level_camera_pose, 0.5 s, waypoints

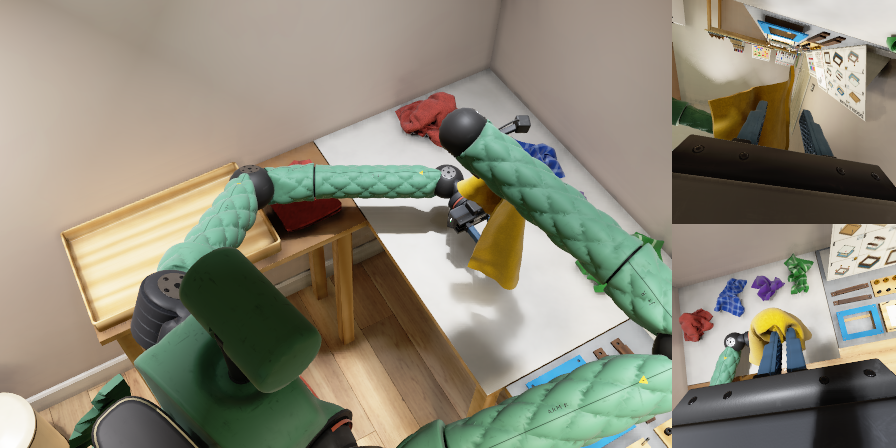R 295 1094 886, 51 82 25, 46 -1 -89, 8. L 335 1458 959, 49 7 -87, 87 0 49, 44. Base. Camera 1620, -3 82 57, 100 4 0
R574773471551582525546499411008 L584865490549507413587500549044 B500500500

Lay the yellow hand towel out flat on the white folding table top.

R574773471551582525546499411006 L585866488549507413587500549027
